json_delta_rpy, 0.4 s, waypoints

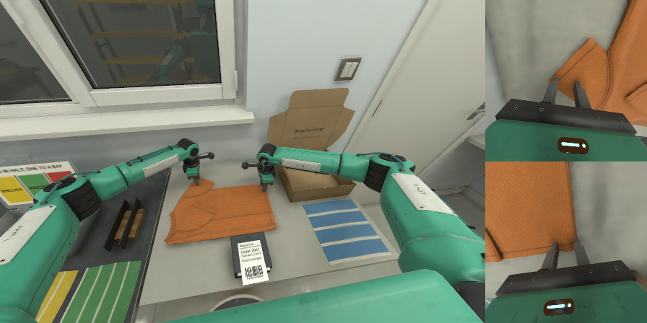R 610 -187 14, 0 -1 -100, 100 -1 0, 31. L 697 134 14, 0 0 -100, -100 1 0, 31. Base. Camera 136 -13 648, 72 -11 -68, -15 -99 0

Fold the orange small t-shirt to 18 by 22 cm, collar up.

{"right": {"position": {"x": -0.3, "y": 0.0, "z": -3.8}, "grip": 0.19}, "left": {"position": {"x": 0.0, "y": -0.1, "z": -4.0}, "rotation": {"roll": 0.1, "pitch": 0.0, "yaw": 0.0}, "grip": 0.19}}
